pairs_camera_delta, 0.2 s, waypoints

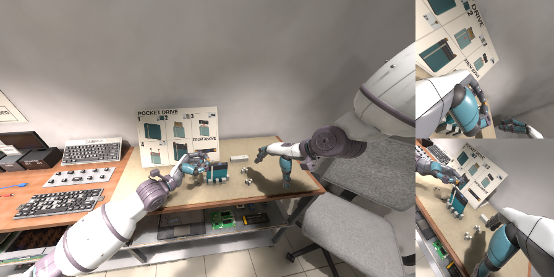R 258 132 563, 0 80 61, -48 -53 70, 119, tips 21 -14 152, 30 130 154, 6 130 154. L 7 94 588, 99 -12 5, 11 51 -86, 0, tips 24 -43 133, 27 -70 135, 9 -55 78. Camera 588, 0 -79 -61

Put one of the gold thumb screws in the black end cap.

R: position x=+0 y=+0 z=+0 rotation rx=+0.0 ry=-0.1 rz=-0.4 thumb thumb_x=+0 thumb_y=+0 thumb_z=+0 index index_x=+0 index_y=+0 index_z=+0 middle middle_x=+0 middle_y=+0 middle_z=+0 | L: position x=+0 y=+4 z=+5 thumb thumb_x=+1 thumb_y=-5 thumb_z=-2 index index_x=+1 index_y=+7 index_z=-4 middle middle_x=+0 middle_y=+0 middle_z=+0
